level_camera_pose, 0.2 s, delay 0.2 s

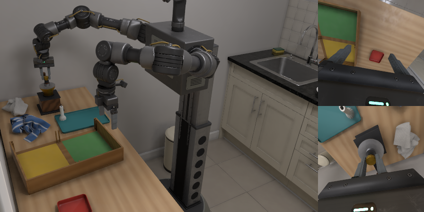R -637 798 1722, 0 100 0, -95 0 -31, 26. L -178 683 1096, 0 100 0, 53 0 -85, 110. Base. Camera 1010, 2 49 87, 100 -5 0
R341699680500600500405500469026 L455671524500600500553500415110 B500500500

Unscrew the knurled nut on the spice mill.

R341699680500600500405500468038
